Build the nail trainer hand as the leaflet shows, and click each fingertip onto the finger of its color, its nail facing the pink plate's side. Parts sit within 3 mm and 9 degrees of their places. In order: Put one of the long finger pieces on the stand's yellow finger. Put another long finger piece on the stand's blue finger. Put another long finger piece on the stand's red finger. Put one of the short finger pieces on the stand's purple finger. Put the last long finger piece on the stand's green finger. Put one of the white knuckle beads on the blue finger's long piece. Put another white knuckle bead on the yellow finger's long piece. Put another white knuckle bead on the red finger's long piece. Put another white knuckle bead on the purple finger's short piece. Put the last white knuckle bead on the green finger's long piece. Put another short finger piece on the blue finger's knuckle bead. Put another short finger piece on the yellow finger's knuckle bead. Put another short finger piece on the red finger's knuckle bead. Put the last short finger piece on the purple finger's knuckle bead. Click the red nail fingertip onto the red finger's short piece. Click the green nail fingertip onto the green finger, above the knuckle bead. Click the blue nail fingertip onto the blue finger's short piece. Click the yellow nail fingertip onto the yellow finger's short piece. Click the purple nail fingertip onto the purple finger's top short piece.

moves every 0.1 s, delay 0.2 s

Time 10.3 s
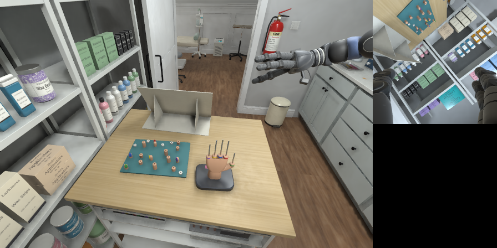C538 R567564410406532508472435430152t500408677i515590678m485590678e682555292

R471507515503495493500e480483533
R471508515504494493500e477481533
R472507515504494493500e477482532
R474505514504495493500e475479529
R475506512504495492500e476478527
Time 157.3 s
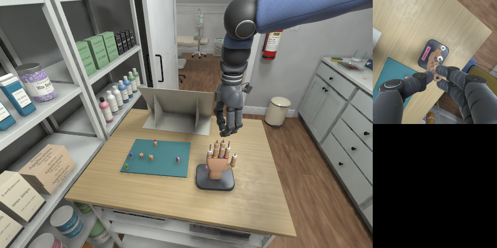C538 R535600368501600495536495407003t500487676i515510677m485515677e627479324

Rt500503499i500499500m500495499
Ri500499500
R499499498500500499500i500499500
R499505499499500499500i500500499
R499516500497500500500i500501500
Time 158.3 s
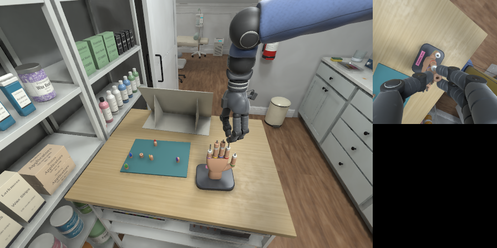C538 R539607367502599490535490407004t500486676i515511677m485515678e628483326

R500512500t500504499
R499507500t500505498m500494498
Rt500505498i500499499m500494498
R500500499i500498499
hold
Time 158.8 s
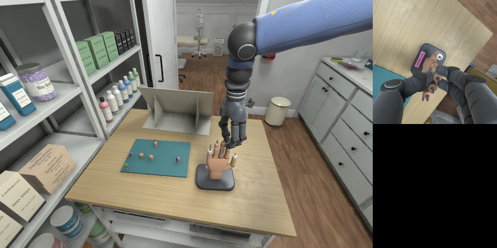C538 R539615367502599490535490407004t500487676i515511677m485515678e628487330

hold
Rt500502499i500499500m500497499
Rt500499500i500501500m500499500
Rt500498500i500502500m500501500
Rt500497500i500503500m500503500
Rt500496500i500505500m500504500
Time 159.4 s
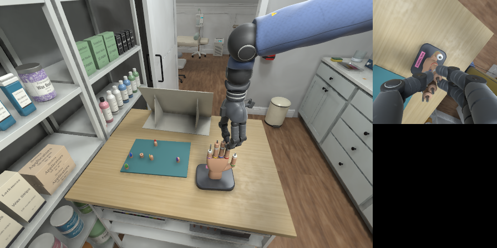C538 R539615367502600490535490407004t500486676i515511677m485516678e628487330

Rt500494501i500509501m500506500
Rt500495501i500508501m500505500
Rt500496501
Rm500499500
Rt500498500
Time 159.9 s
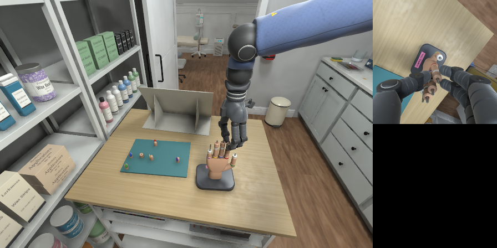C538 R540615367502600490535490407018t500480676i515519678m485522678e628487330

R498493499
R498483499
R494475500
R487471502500501500500e492485495
R473474506500503500500
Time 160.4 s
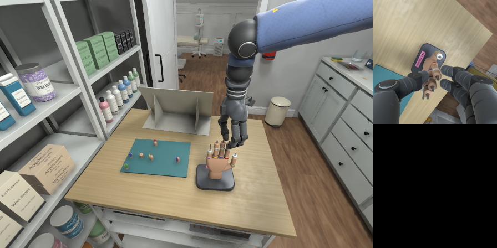C538 R539612367502600490535490407021t500477677i515521678m485521678e628485328

R457484512500505500500
R447497516500508499500e458500526
R442507517501511500500e454505529
R441513516501513500500e455513531
R442517516501516500500e456519531
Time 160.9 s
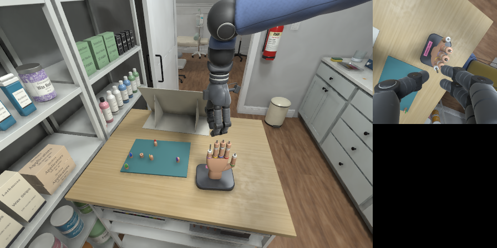C538 R522602373502600490528490404022t500477677i515521678m485521678e613480334

R445521516502517501500e458522529
R447524515502518501500e459524527
R448527515502519500500
R448530515502518500500
R448532515502517501500
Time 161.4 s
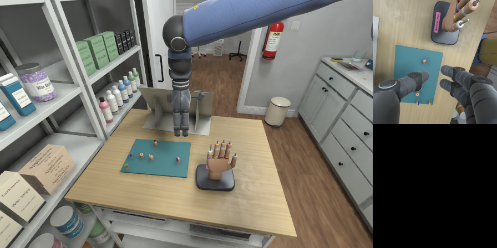C538 R491613382500600491498491400022t500477677i515521678m485521678e587489350

R449535515502517501500e456534520
R451537515502515500500e454534517
R452539514502513500500e453537515
R456540513502511500500e457539513
R462538511502508501500e462536510
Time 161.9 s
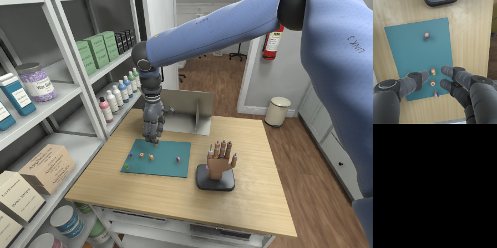C538 R463632391498600493466493406022t500477677i515521678m485521678e560505362

R471532508501504501500e470528506
R480524505
R488514502502501501500
R495505500
hold
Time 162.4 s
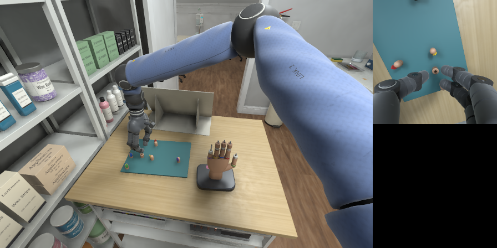C538 R444651397498600493455493411022t500477677i515521678m485521678e541521366

hold
hold
R500509499
R500520498
R499522498
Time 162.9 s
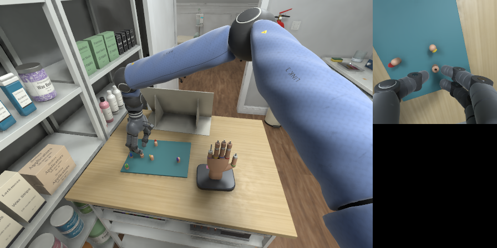C538 R443652397497600495454494411022t500477677i515521678m485521678e540523366

R499518499
R499512499
R499508499
hold
hold
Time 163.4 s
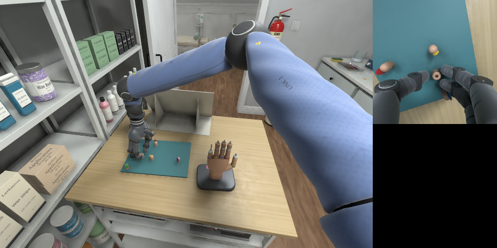C538 R443662397497600494454494411022t500477677i515521678m485521678e539530367

hold
hold
Rt500505500i500496500m500496500
Ri500495500m500495500
Rt500505500m500495500
Rt500505500i500495500m500495500
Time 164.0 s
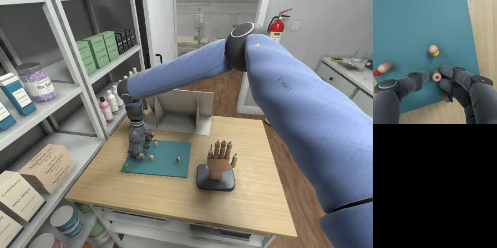C538 R443664397497600495454494411020t500478677i515520678m485521678e539531368

Rt500503499i500498499m500498499
Rt500506498i500496499m500496499
Rt500506497i500495498m500495498
Rt500504498i500496499m500496499
R499498499t500504499
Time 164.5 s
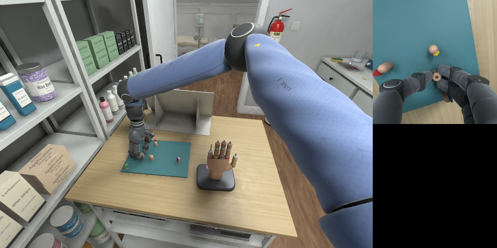C538 R443664397497600495454494411008t500484676i515515678m485515678e539531368

R499490499i500496499
R500480499
R505475497e504483497
R511474494
R522469490
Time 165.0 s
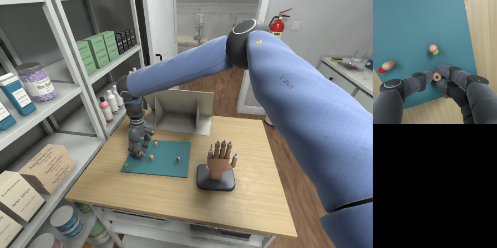C538 R443659397497600495454494411006t500485676i515514678m485514678e540528367

R534465487t500505498m500497499
R541462485m500496499
R544461483499500499500t500506497i500495498m500496498
R544460482m500495498e544471488
R545460481t500506498i500494498e546471485
